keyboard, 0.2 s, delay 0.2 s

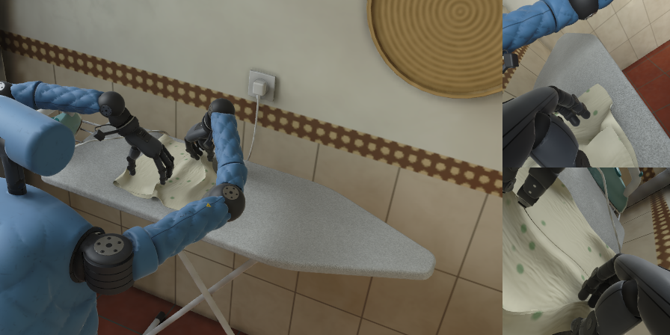R -70 1014 1534, 26 94 22, -86 12 49, 25, tips 17 26 124, 25 67 124, 6 68 125, -14 67 121. L -215 996 1395, 1 100 4, -97 0 25, 77, tips 17 0 123, 28 -93 125, 6 -94 124, -17 -94 121. Camera 1930, 4 56 83, 100 -7 0

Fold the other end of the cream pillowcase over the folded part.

R> d1 r9 q1 j1 z3 thumb 0 -2 0 index 0 2 0 middle 0 2 0 ring 0 3 0 L> d2 r5 w3 q2 x1 thumb 0 -1 0 middle 0 1 0 ring 0 4 0
